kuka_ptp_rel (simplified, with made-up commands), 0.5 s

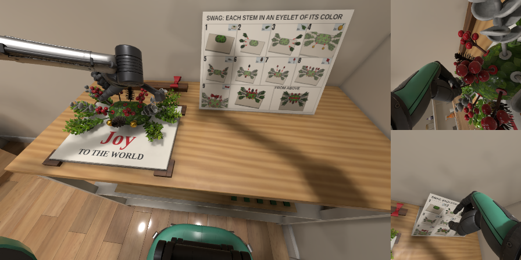R joints 148 6 -89 59 82 -102 67, 593 -5 1194, 9 -2 -100, 93 -34 9, 10, tips 15 29 125, 15 65 126, 6 44 75, -10 40 66, -22 39 60. L joints 144 47 -133 118 55 -104 61, 521 347 903, -21 77 -60, -96 -29 -3, 0, tips 15 -38 125, 16 -52 126, 7 -43 68, -10 -41 61, -21 -40 55. Torso joints 132. Base. Head 6 36. Camera 205 9 1157, 61 9 -79, 10 -99 -3

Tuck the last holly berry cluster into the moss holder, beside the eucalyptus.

L: PTP_REL {A1 -0.69, A2 -0.45, A3 0.16, A4 -0.01, A5 -0.02, A6 -0.13, A7 0.71}
